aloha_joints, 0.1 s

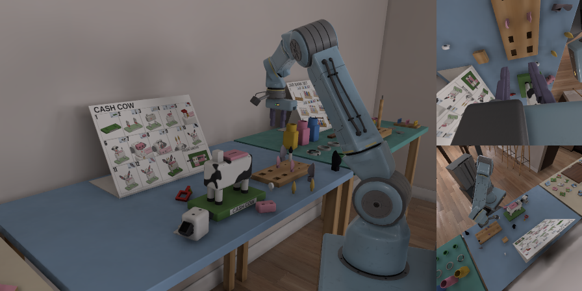R joints 16 28 -47 92 -3 83 23, 386 -375 194, 0 0 -100, -91 42 0, 30. Torso joints 405. Base. Camera 191 893 461, 29 -92 -27, -95 -31 2
[0.286, 0.483, -0.826, 1.602, -0.049, 1.448, 0.402, 0.41, 0.405, 0.000, 0.000, 0.000]

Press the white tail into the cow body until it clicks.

[0.457, 0.569, -0.790, 1.481, -0.027, 1.496, 0.276, 0.41, 0.404, 0.000, 0.000, 0.000]
